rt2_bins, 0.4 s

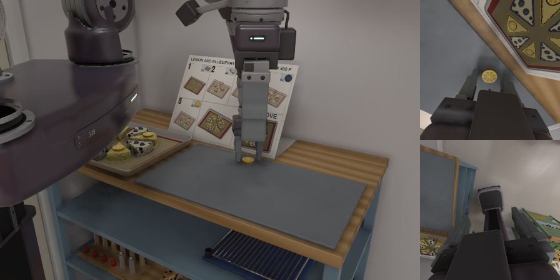R 349 -33 325, 0 0 -100, 0 -100 0, 94. L 345 502 27, -1 -1 -100, 98 18 -1, 51. Base. Camera 342 -503 480, -10 92 -37, 99 11 -1

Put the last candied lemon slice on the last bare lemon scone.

0 128 128 128 128 128 128 0 128 128 125 128 127 129 115 128 128 128
